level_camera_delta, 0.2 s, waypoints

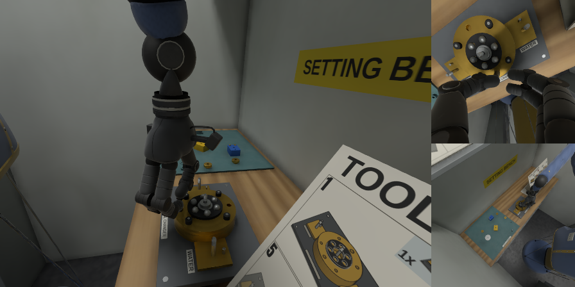R -66 252 317, 1 100 1, -36 1 -93, 12, tips 0 -18 159, 15 17 160, -15 17 160. Camera 328, 2 37 93, 100 -5 0

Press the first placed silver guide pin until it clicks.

R499494496499500500510t500489507i500500500m500500500
